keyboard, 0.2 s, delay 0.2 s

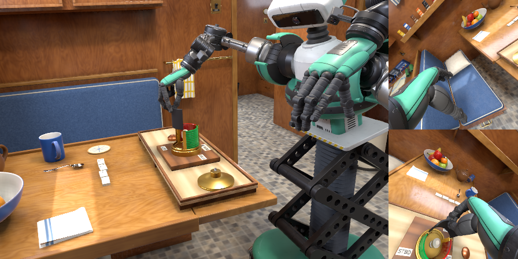R -88 265 1018, -6 99 -10, -99 -7 -15, 0, tips 15 39 124, 24 51 126, 6 54 125, -10 43 56, -22 42 51. L 222 170 543, 0 100 0, 94 0 35, 96, tips 15 12 123, 21 -106 124, 4 -106 125, -13 -107 122, -28 -104 102. Base. Camera 471, -2 32 95, 100 5 0

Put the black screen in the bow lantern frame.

R> a1 f5
